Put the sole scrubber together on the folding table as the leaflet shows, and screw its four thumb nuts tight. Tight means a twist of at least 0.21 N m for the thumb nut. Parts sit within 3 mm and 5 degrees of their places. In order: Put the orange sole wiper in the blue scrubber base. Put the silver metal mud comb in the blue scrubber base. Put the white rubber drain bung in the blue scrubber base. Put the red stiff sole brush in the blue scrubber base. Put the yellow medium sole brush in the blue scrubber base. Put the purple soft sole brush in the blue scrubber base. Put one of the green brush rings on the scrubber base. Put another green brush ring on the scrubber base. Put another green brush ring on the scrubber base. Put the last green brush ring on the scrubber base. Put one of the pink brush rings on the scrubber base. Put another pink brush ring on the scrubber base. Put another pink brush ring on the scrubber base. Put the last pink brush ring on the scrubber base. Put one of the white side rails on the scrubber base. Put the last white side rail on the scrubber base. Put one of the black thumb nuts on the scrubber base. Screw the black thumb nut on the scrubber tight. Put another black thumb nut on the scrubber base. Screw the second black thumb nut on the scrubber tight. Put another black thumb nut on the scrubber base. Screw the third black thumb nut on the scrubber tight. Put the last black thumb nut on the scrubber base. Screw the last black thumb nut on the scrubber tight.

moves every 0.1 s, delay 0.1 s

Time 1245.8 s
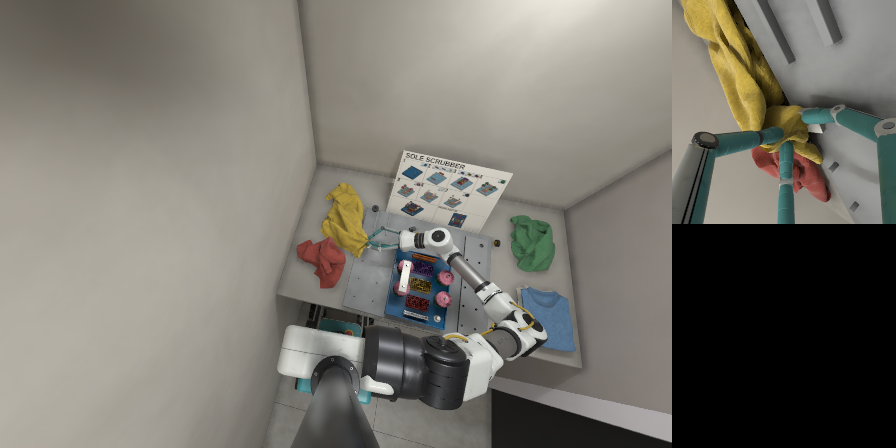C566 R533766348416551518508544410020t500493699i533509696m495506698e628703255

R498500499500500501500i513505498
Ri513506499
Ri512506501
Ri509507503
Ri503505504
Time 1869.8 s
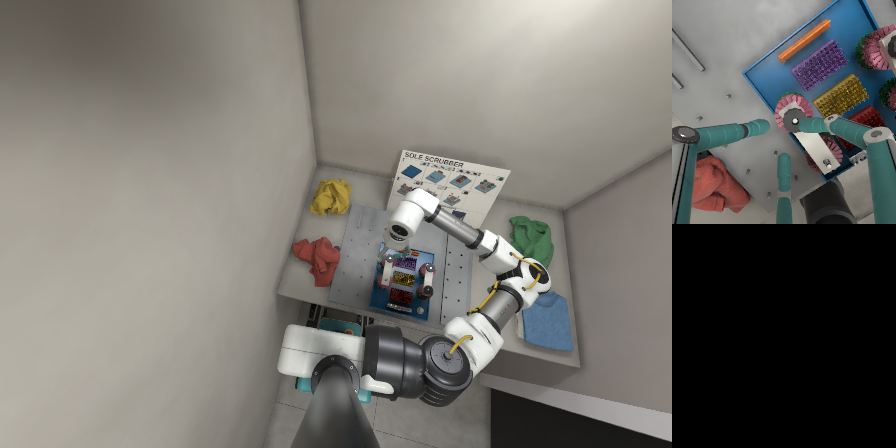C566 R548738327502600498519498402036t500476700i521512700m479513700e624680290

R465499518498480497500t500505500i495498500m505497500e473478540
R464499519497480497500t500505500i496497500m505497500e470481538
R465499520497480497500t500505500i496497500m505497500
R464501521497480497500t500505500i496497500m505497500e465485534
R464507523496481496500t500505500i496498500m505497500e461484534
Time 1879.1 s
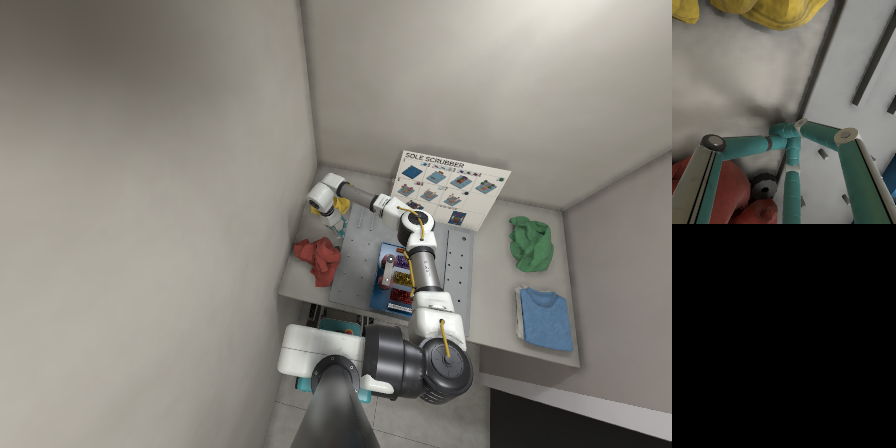C566 R507779360529594485584467457009t500505696i502487694m515502692e560684327

hold
R504500497
R507500496
hold
Rm475501508
Rm470497509
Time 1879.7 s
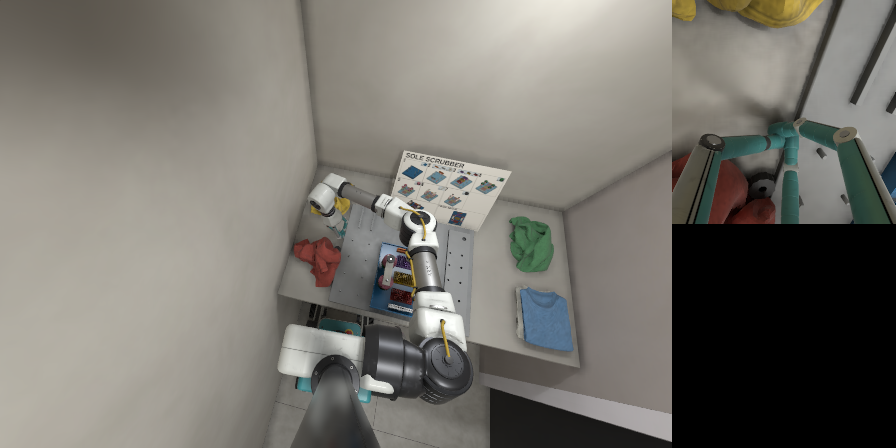C566 R508779359529594485584467457009t500503696i502486694m515500692e561684326

hold
Rm470497509
Rm474500508
R506501497m479502507
R508501496m481503506
R509501495m475502508
Rm470498509
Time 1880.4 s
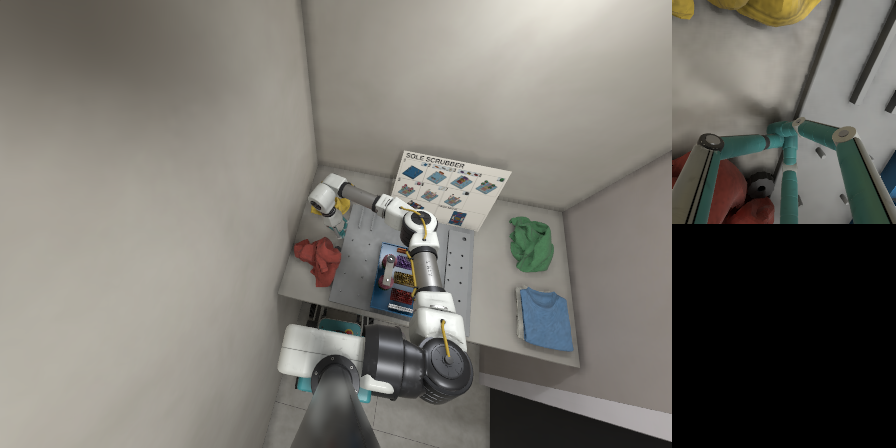C566 R509779359529594485584467457008t500502696i502485694m515499692e562684326

R509501496m470497509
Rm470497509
Rm470497509
Rm470497509
R508502496m475503509
R510502495m480505507
R512502493m476505509
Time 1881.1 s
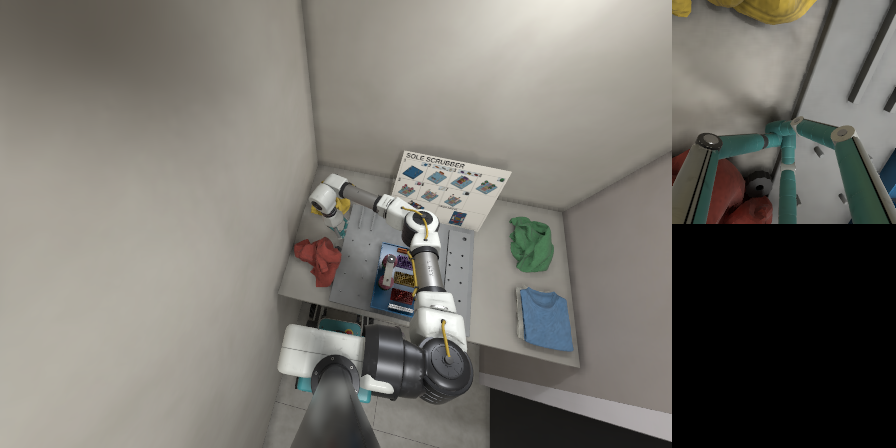C566 R510779359529595485584467457008t500500697i502483694m514497691e564684326

Rm473502510
Rm470498509
R508502496m470497509
Rm470497509
hold
hold
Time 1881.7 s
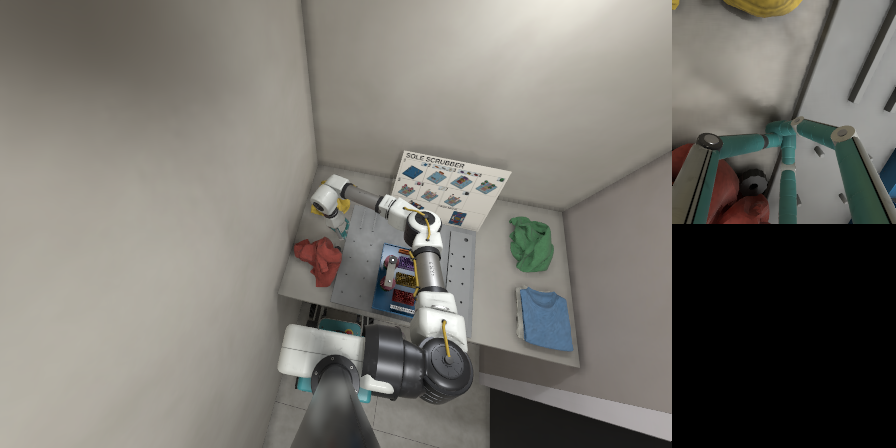C566 R511779358529594485584467457008t500500697i502483694m514497692e565684326

R508502495m470497509
R510502494
R513502493
R515503493m470497509
R516503492m470497509
R517503492m470497509
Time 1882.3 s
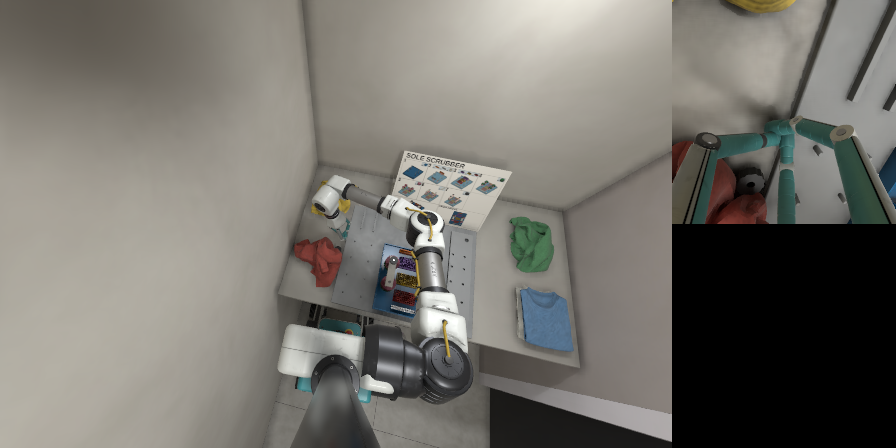C566 R513778357529595486584467457010t500499697i503482694m514496691e567684326

R515503493m472500509
R514502494m477505508
R514502494m478506508
R516502493m474504509
R515502493m472501510
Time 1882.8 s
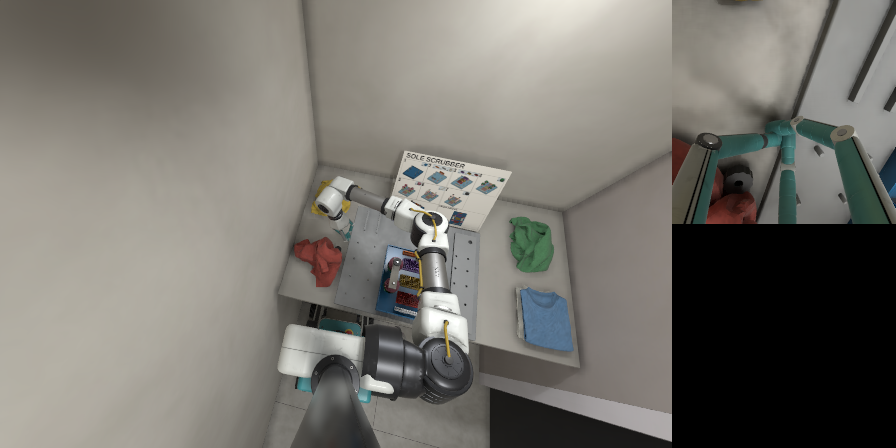C566 R516779355529594485584467457008t500500697i503483694m514498692e571684325

R513502494m470497509
R513502494
R514502493m470497509
R515502493m470497509
R516502493m470497509
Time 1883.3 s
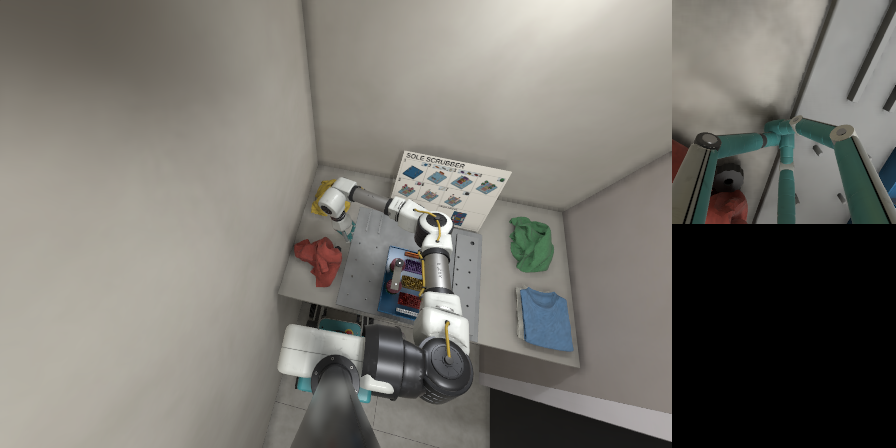C566 R519778354529595486584467457010t500498697i503482694m514496691e574683324

R515502493m471499509
R514503493m477505508
R514502493m478506508
R515502493m474504509
R515502493m472501509
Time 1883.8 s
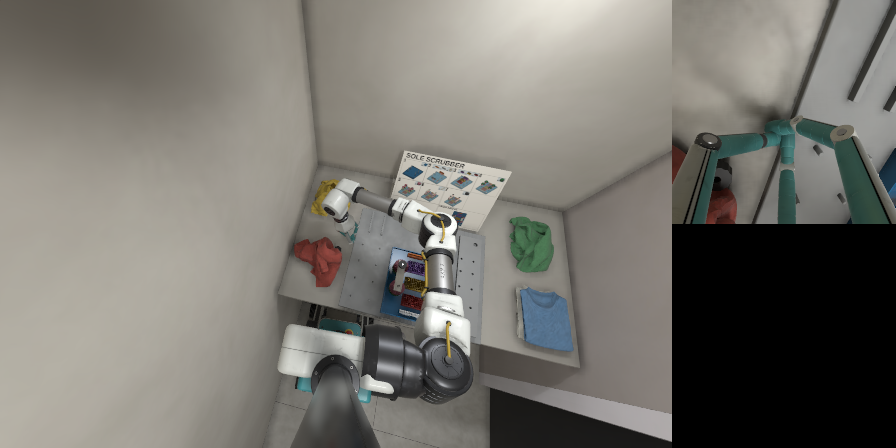C566 R521778353529595486584468457010t500499697i503482694m514496691e576683324

R516502493m471498509
R515502493m470497509
R514502493
R514503493m471499509
R515503492m471498509
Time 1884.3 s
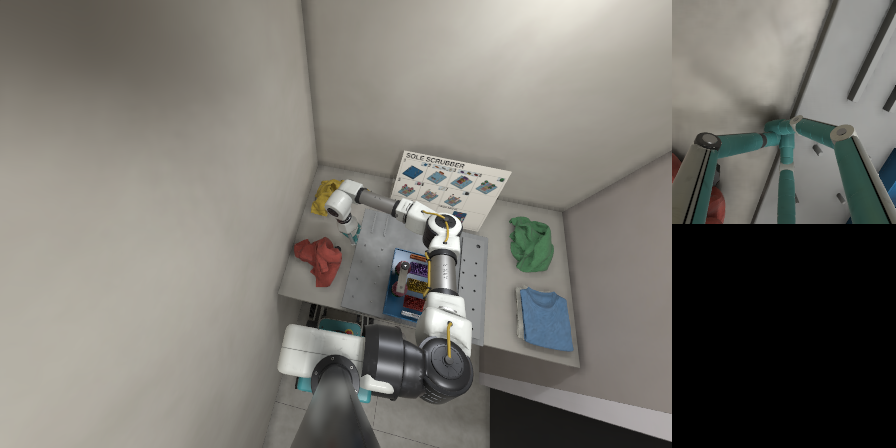C566 R524778352529595486584468457011t500498698i503482694m514495691e579683323

R516503492i500520504m471499509
R516503492m470497509
Ri500520504m470497509
hold
Rm473502509
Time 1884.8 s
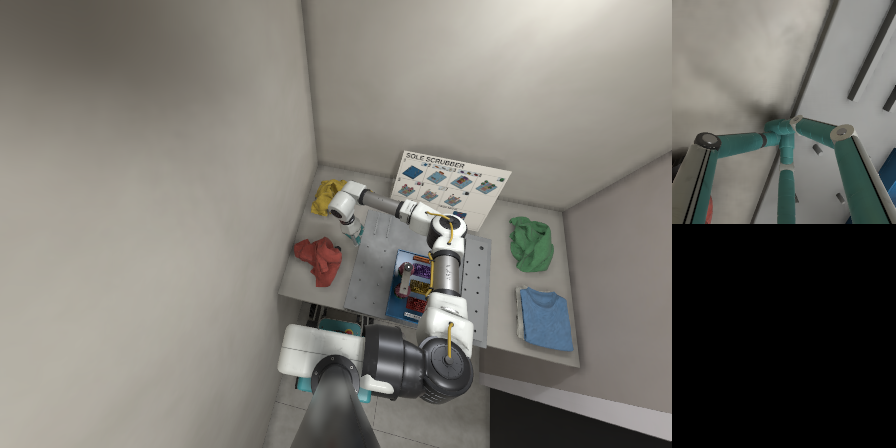C566 R526778351529595486584468457011t500498698i503481694m514495691e582683322

hold
R507503496m471499509
Rm470497509
R505503497
R501503499m470497509
R497503500
R493503502m473502509
R491500504m478505507
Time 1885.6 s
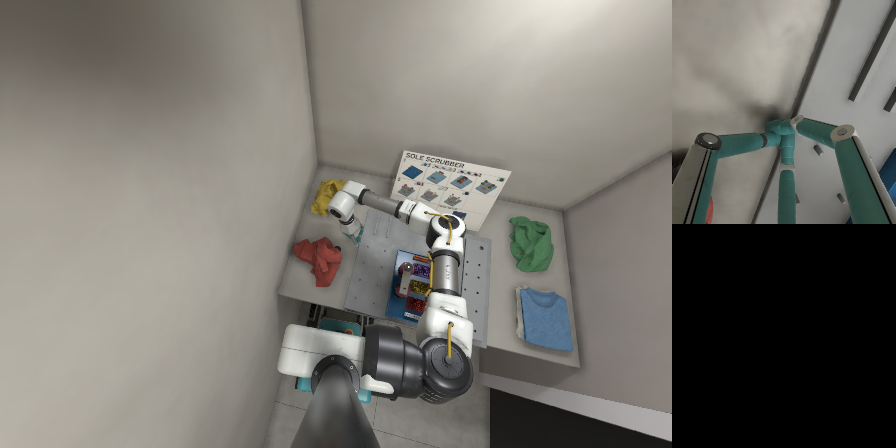C566 R525779351530594485584467457008t500499697i503483694m514497692e580683323

R489497505m482503506
R490491504m483502506
R492483502m483501506
R495482501
R497487500
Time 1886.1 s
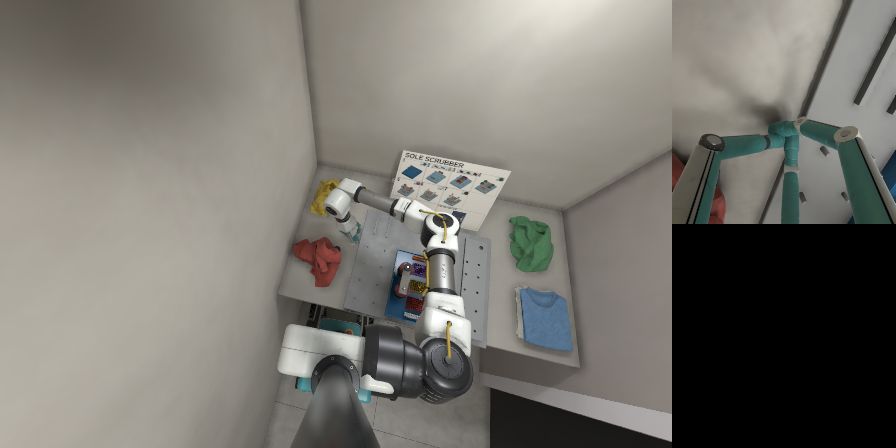C566 R522776353530594485584467457007t500502697i503486694m514501692e576682324

hold
R499497499
hold
hold
R496496499501502501500t500490503i505513505m482505507
R493493498503504503500t500485503i510516505m477508507
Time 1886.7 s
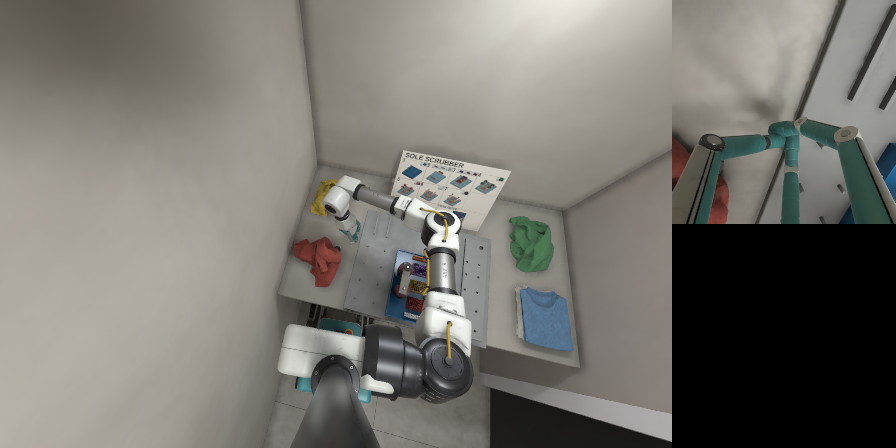C566 R521774353530594485584466457007t500503697i503486694m514502692e576681324

R489488497504507505500t500479503i514519505m472510507
R487485496506509506500t500476503i516521504m473510506
R484482495507510507500t500481500i513515500m480507501
R481481495508511508500t500486500i511512500m485505500
R481482495507513509500
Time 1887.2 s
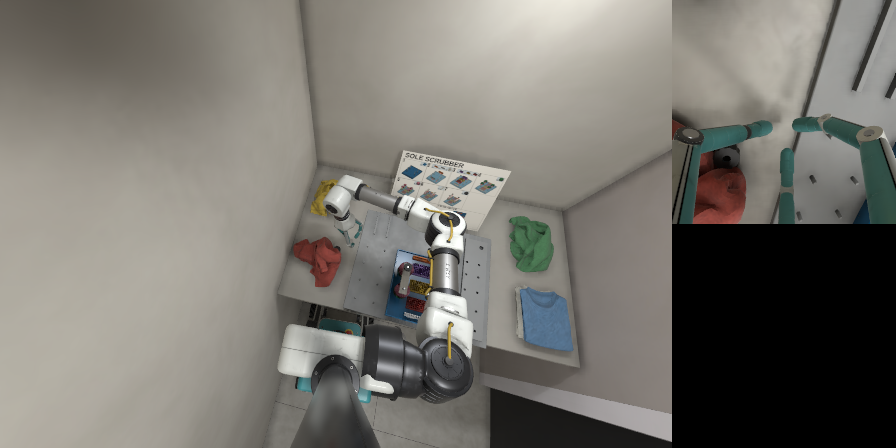C566 R516769352521597489581476446038t500473700i523511699m479514699e580680323

R482484494507514509500t500497500i503503500m496501500
R483487495506515508500
R485490495506515507500
R486492496505514506500
R488494497504513506500
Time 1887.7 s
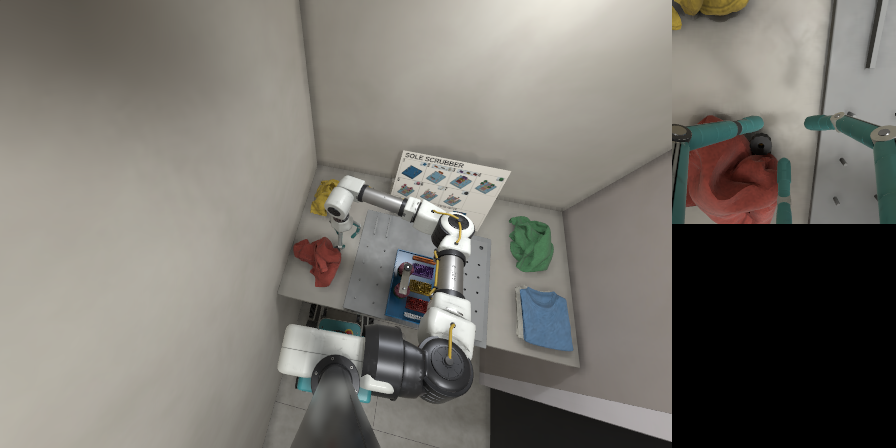C566 R509764351509600495570491429050t500468700i527516699m473516699e585680322

R490495497503511505500
R491495498503510504500
R493496498502507503500
R494497498502505502500
R496498498501503502500
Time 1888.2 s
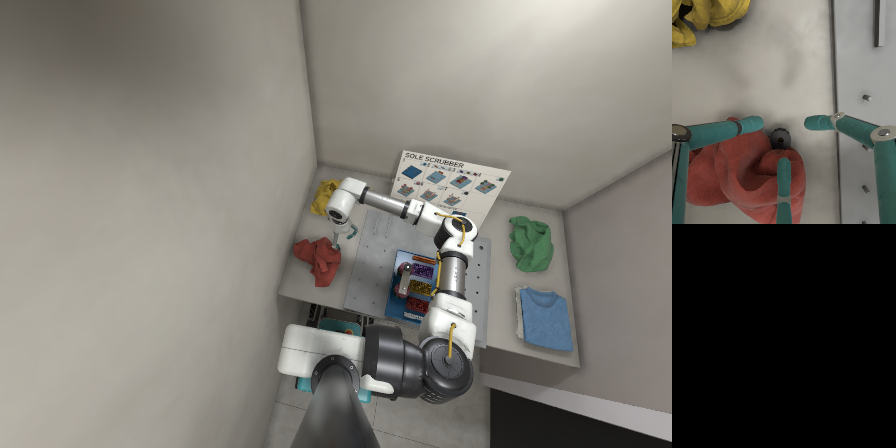C566 R505762350502600499560498420050t500468700i527516699m473516699e586681321

R498499499
hold
hold
Rt500489500
Rt500486501
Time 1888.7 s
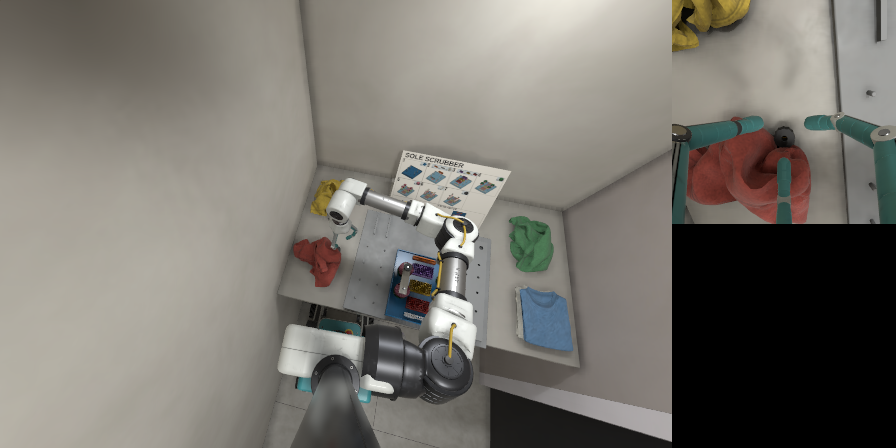C566 R504762350501600500558499419050t500468700i527516699m473516699e587682320

Rt500486501
Rt500486500
Rt500485500
Rt500485500
Rt500486499
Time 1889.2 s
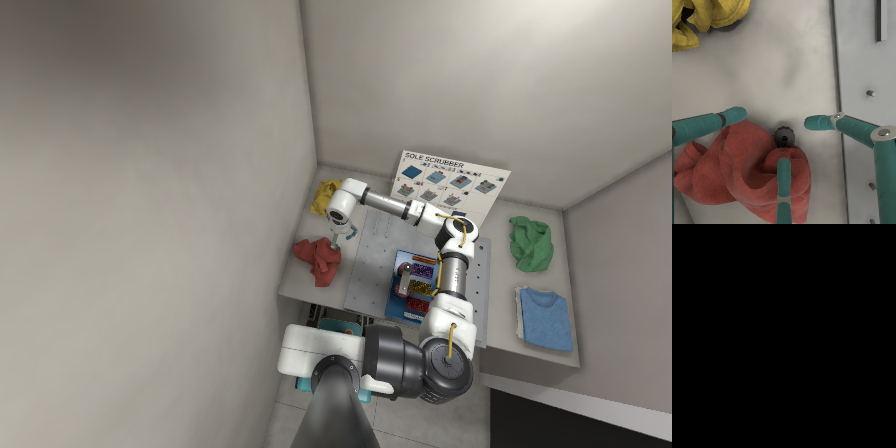C566 R504762350500600500558499419067t500443700i527516699m473516699e587682320

Rt500488499
Rt500491500
Rt500494500
Rt500495500
Rt500494500
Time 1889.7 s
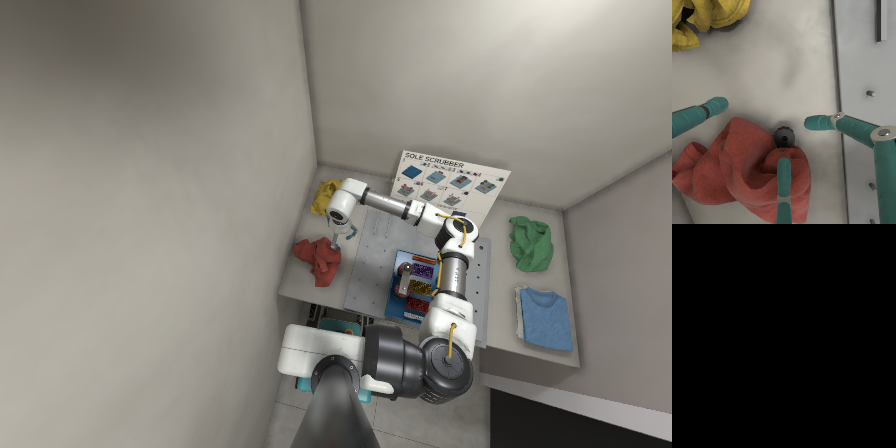C566 R504762350500600500558499419078t500427700i527516699m473516699e587682320

hold
Rt500495500
R499499499500499500500t500495500
R499499498500496501500t500495500
R499500498500492503500t500495500
R500500498500488504500t500495500
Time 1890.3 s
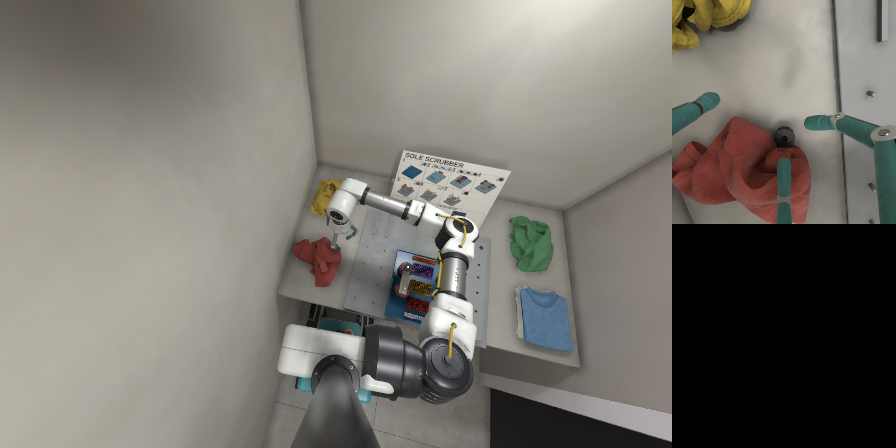C566 R504762350500600500560500420085t500416700i527516699m473516699e588682320

R501500498500485505500t500495500
R501500497500482506500
R501500497500480507500
R502500497500480507500
R502500497499480508500
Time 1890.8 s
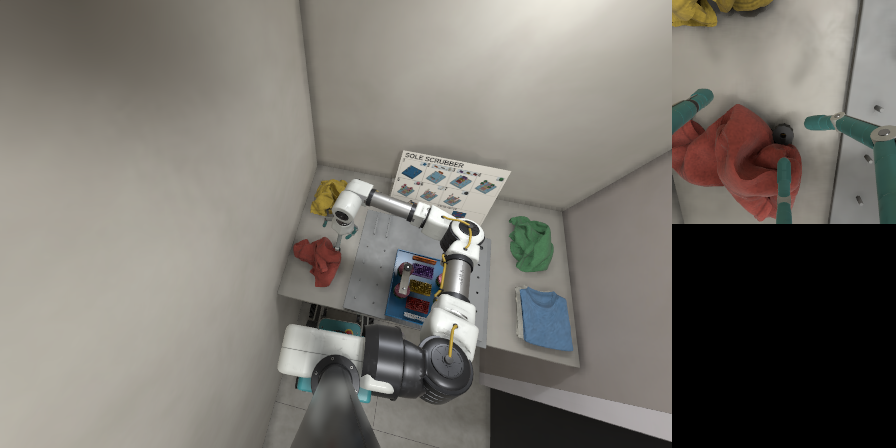C566 R504762350492600499576505436089t500411700i527516699m473516699e593682317

R502500497499480508500
R502501498499479508500
R501501498500479507500
R501501498500479507500
R501500498500480507500
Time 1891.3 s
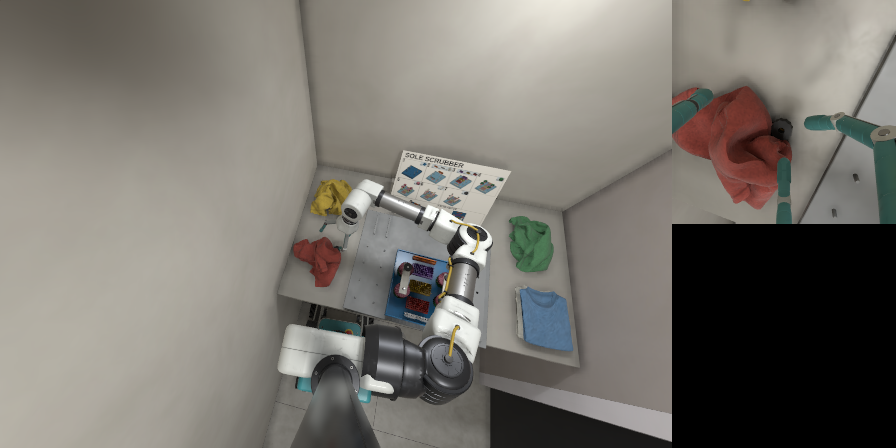C566 R504763349483598494590513457089t500411700i527516699m473516699e596683314

R501500498500480508500
R501500499500480508500
R501500498499479508500
R501500498499479507500
R500500498499479507500
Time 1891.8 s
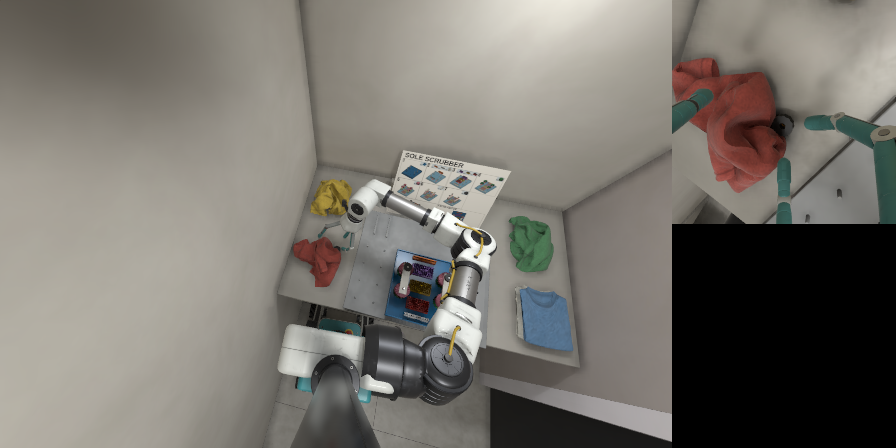C566 R504763348476596488596522484089t500411700i527516699m473516699e599685312

R500500498500480507500
R500502498500480508500
R500505498501480508500
R499508498502480509500
R498511499503481510500
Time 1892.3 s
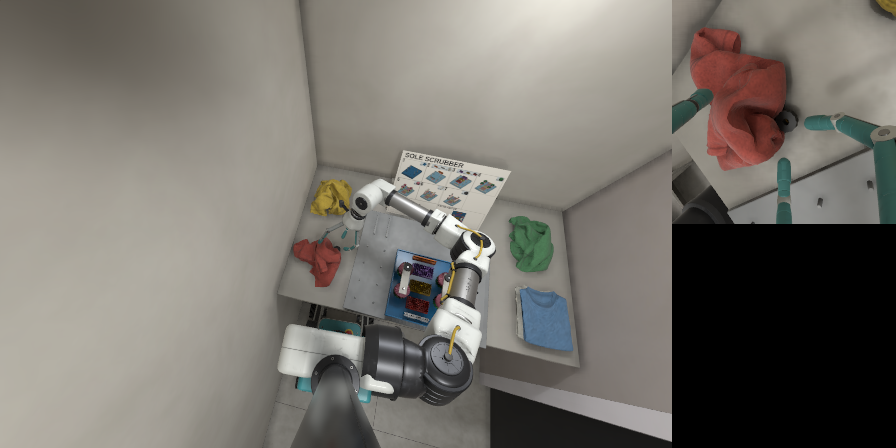C566 R503764347470593479593534515089t500411700i527516699m473516699e599688310

R498513499503481510500
R498514498504482511500
R497515498504482511500
R496516498504482511500
R495516497503484509500
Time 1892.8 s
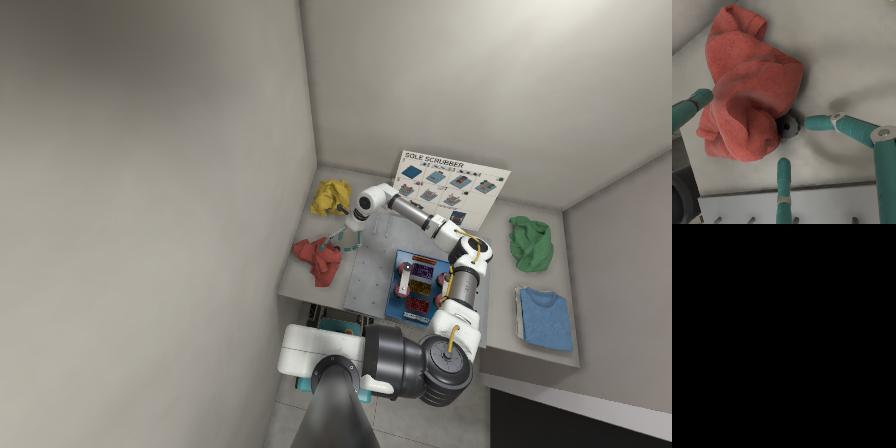C566 R502769346462589475580545540089t500411700i527516699m473516699e599694308

R494516496502489506500
R493514494501494503500
R493512494
R494510495501499500500
R495507496
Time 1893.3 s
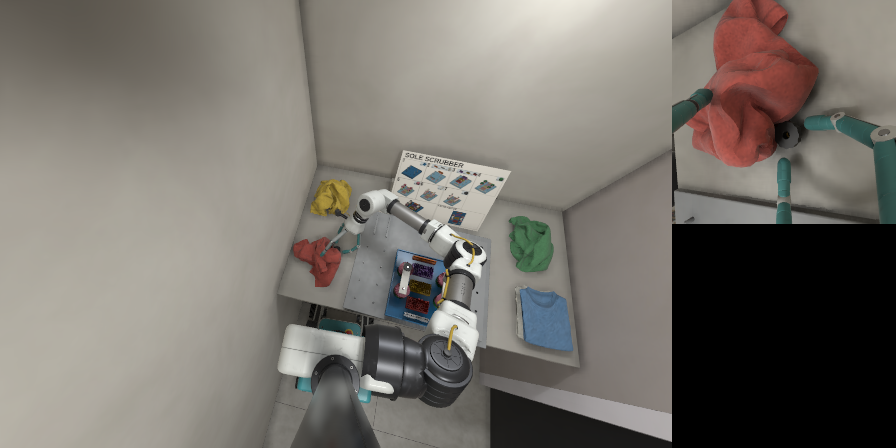C566 R500775344459587472571550550089t500411700i527516699m473516699e597697307

R496504497
hold
hold
Ri500500501m501500501
hold
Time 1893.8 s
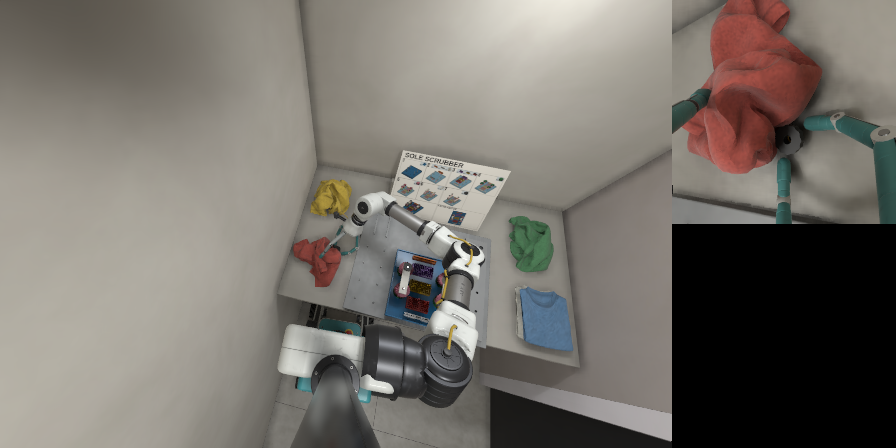C566 R499777344460587472571549551088t500410700i527515700m474515700e596698307

hold
R497500498
Ri501501501m500501501
R496500497m499502500
Ri502502500m498503500
R498501498i502503499m497503499
hold
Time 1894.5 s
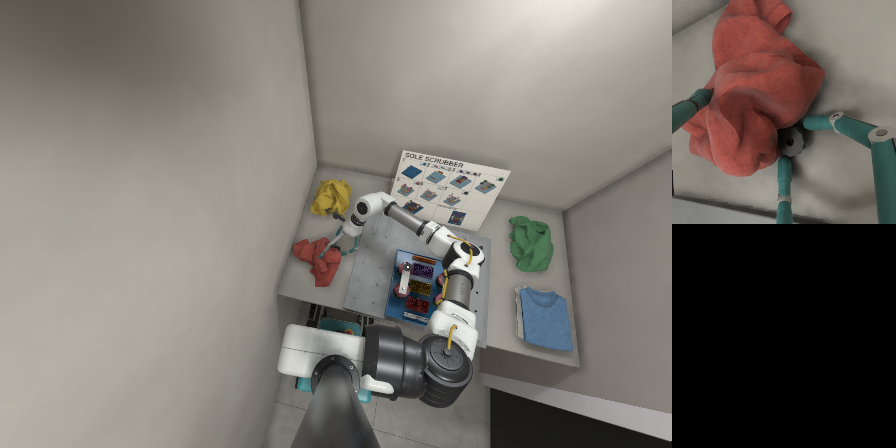C566 R498777343460587472571549551088t500411700i527516700m474516699e596698307

hold
hold
Ri496498502m503497502
hold
hold
Ri501501501m500501501
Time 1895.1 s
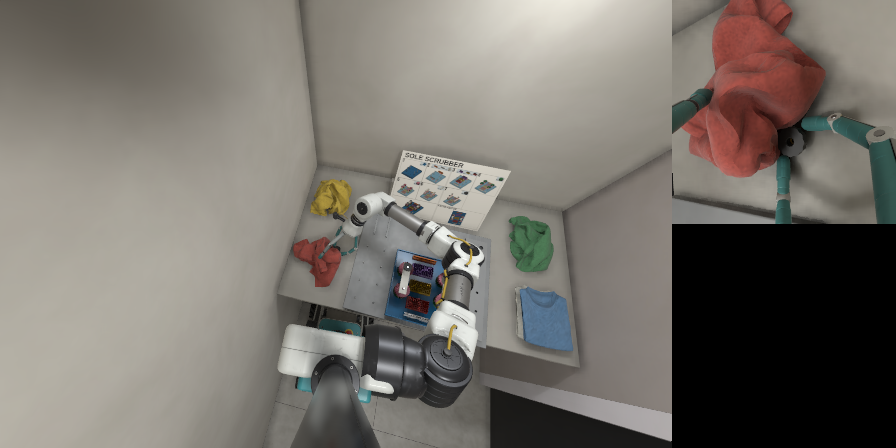C566 R498777343460587472571549551084t500410700i524513700m475513700e596698307

Ri504503501m498502501
Ri505503501m497501502
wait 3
R501500501
R502499502
R505498505
R507497508
R509497510
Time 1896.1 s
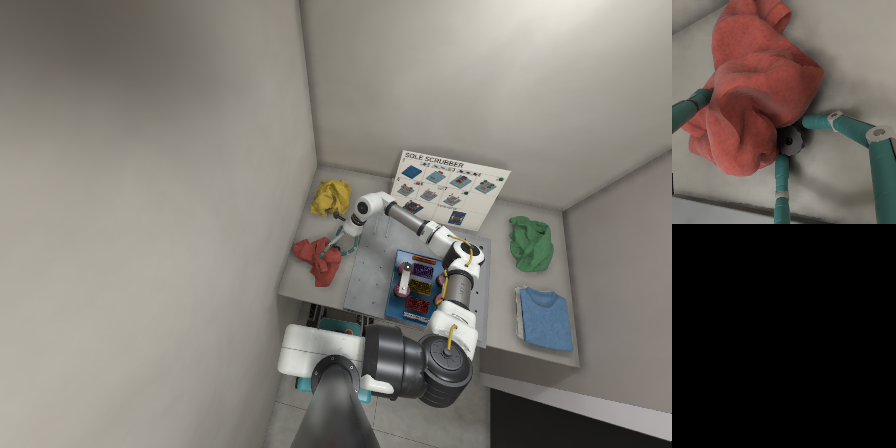C566 R499776344460587472571549551087t500410700i528514701m474512702e596698307

R510497511i499500501m500500501
R511498512
R511498512m501499500
R511500511
R509501510
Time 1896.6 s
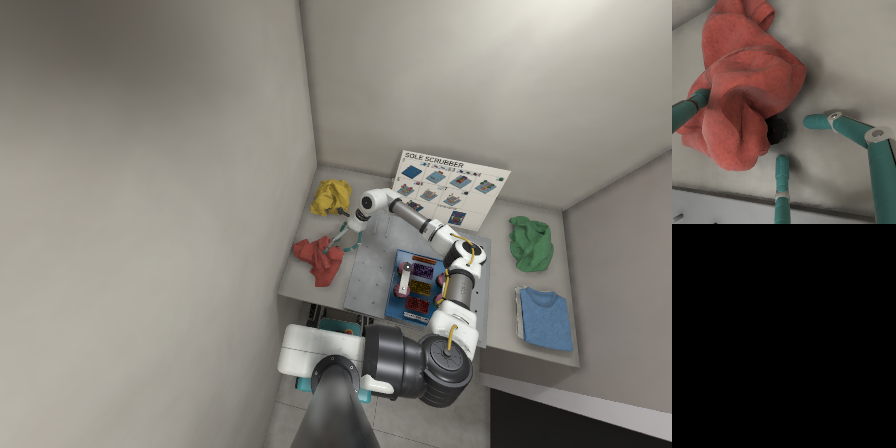C566 R503776349459587472571549551087t500410700i527515702m474513703e597697307

R507502507
R504502504
hold
R500501500
Rm501500501
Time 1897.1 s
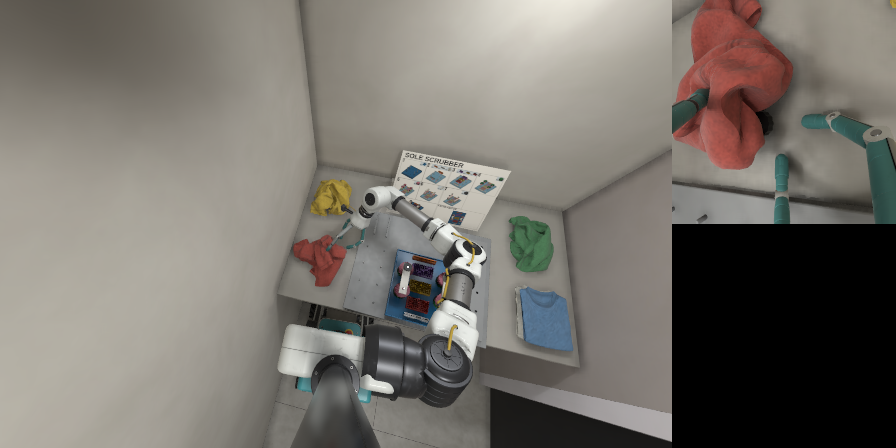C566 R506777351459587472571549551085t500410700i527513702m474512702e597697307

Rm502499501
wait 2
Ri504502500m494504500
Ri506503500
Ri507504500m495504499
Ri506505501m494505500
Ri504505501m493506501
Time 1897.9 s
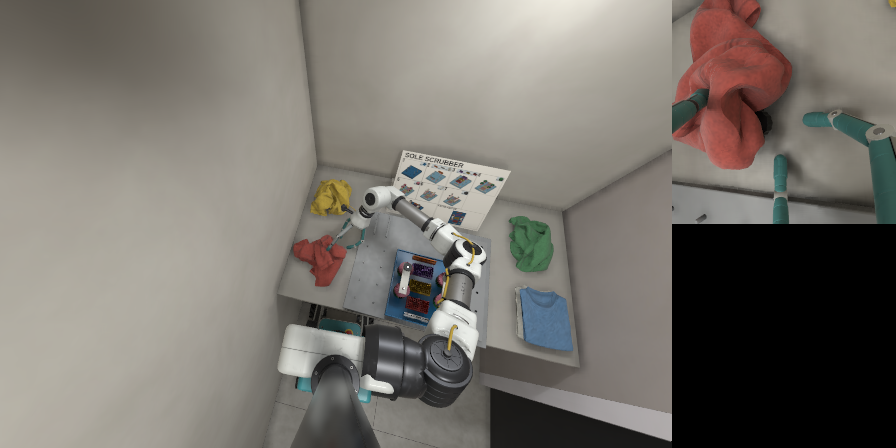C566 R506777351460587472571549551089t500410700i530513701m472511702e597697307

Ri502505502
hold
hold
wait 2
R498501497
R496500496
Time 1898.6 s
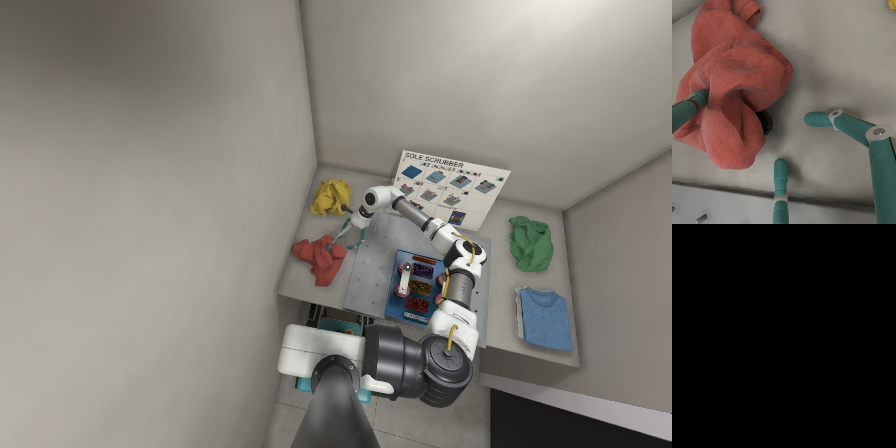C566 R506776352459587472571549551092t500410700i530515702m469514703e597696308

R493499493
R490500490
R488500488
R487501486
R486501486
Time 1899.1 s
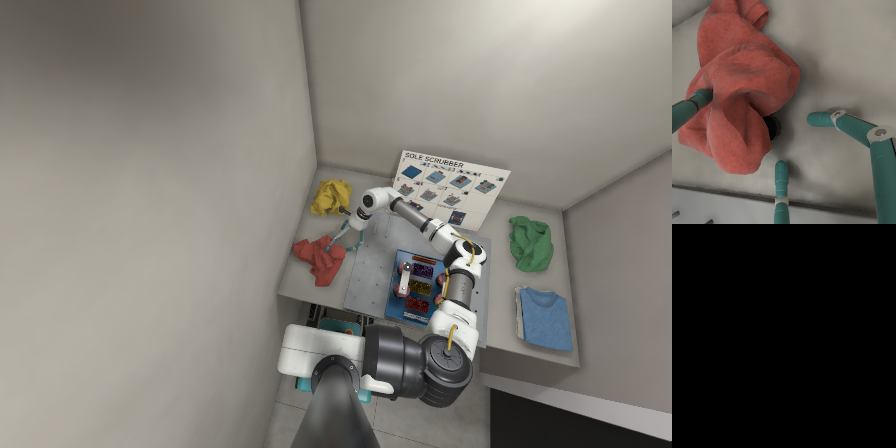C566 R503776349460587472571549551096t500410700i532517703m466516703e597697307

R487501486
R489501488
R491501490
hold
hold
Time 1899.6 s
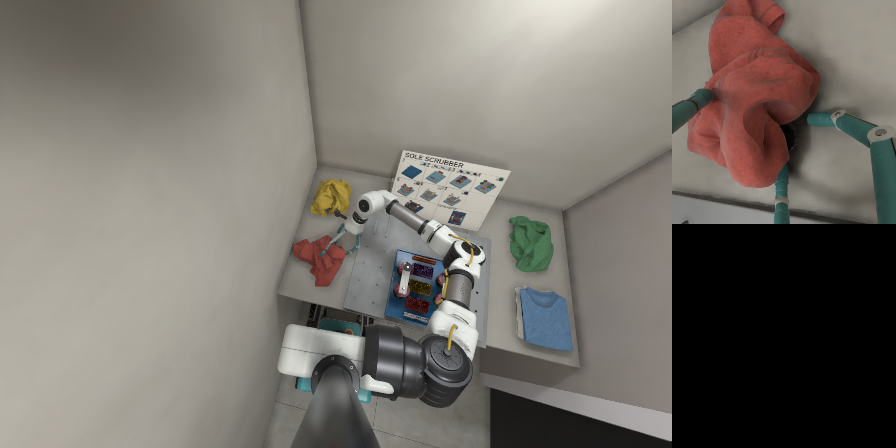C566 R499776345460587472571549551096t500410700i532517703m466516703e596698307

R497501497
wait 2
Rt500492498i495494498m507494500
Ri493492498
Rt500493498i493491498m507493499
Rt500494499i499499500m503498499
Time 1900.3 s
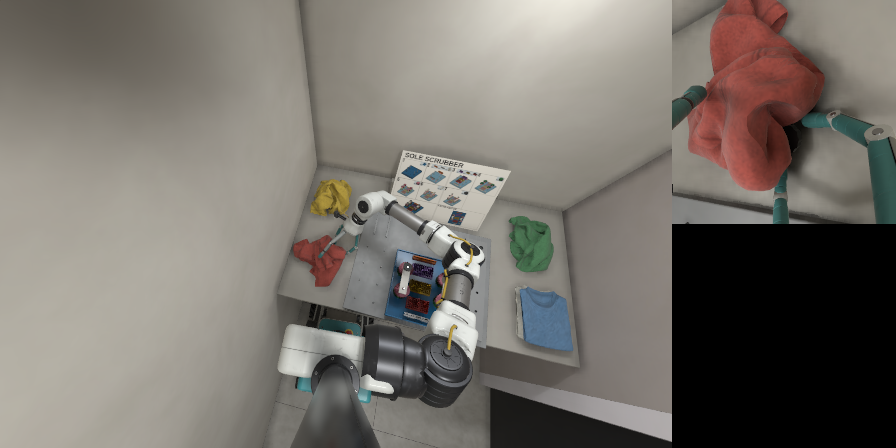C566 R499776344460587472571549551090t500403698i526510701m472511703e596698307

Rt500495499i502505500m499503499
Rt500495498i503507499m498506498
Rt500494498
Ri502503499m498504498
Rm499502499
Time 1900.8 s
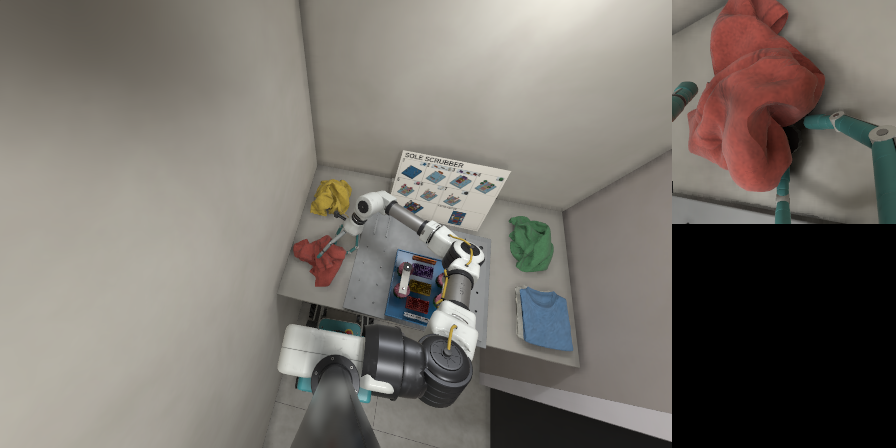C566 R499776344460587472571549551100t500394695i528515700m472515701e596698307

Rt500499500
hold
hold
R496499497
R494499495
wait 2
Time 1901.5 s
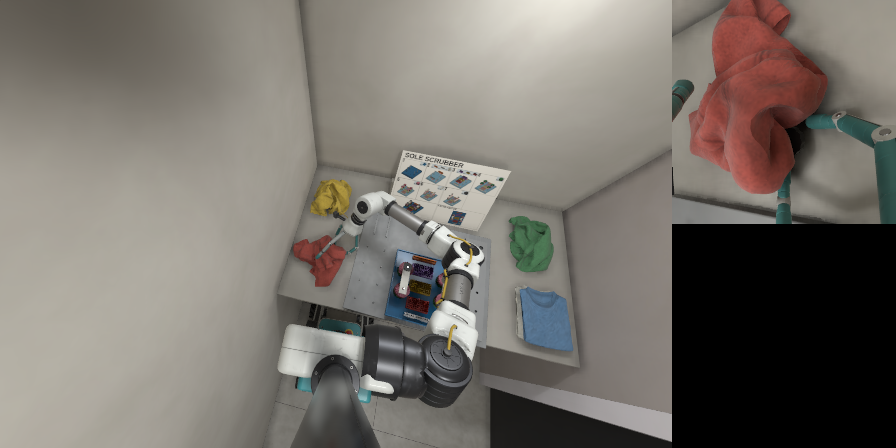C566 R498776343460587472571549551104t500392695i529517700m471517700e596698307

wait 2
Ri494496500m506497500
hold
Ri494496500m506497500
Ri493497500m506496500
Ri493497500m506496500
